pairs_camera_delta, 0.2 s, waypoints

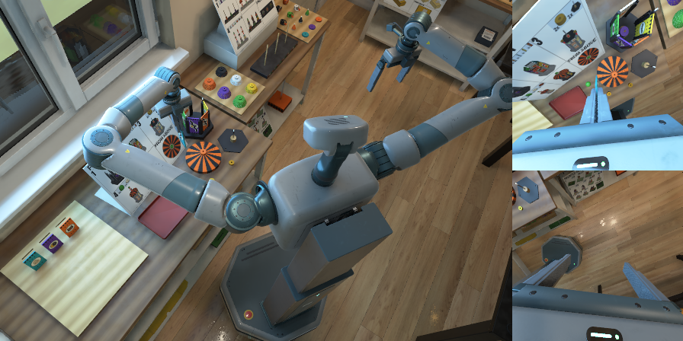R 487 -331 1410, -9 49 86, 90 -32 28, 128. L -301 -166 1466, -2 54 84, 83 -47 31, 3. Base. Camera 1490, 9 -49 -87

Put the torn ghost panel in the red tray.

R: position x=+0 y=+0 z=+1 rotation rx=+0.1 ry=+0.1 rz=+0.0 | L: position x=-17 y=+100 z=-17 rotation rx=-1.6 ry=+12.7 rz=+16.4 grip=-3 | base forward=+0 left=+0 turn_left=+0.0
